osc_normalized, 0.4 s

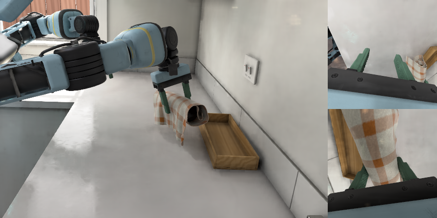R 684 -44 120, 28 -7 -96, -95 -14 -27, 64. L 469 266 132, 25 -30 -92, 90 -28 34, 60. Base. Camera 399 -932 433, 25 91 -33, 97 -24 6

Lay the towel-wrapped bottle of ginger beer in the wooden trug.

[-0.010, -0.008, 0.012, -0.105, 0.056, 0.433, 0.01, 0.000, 0.000, 0.000, 0.000, 0.000, 0.000, -0.09, 0.000, 0.000, 0.000]
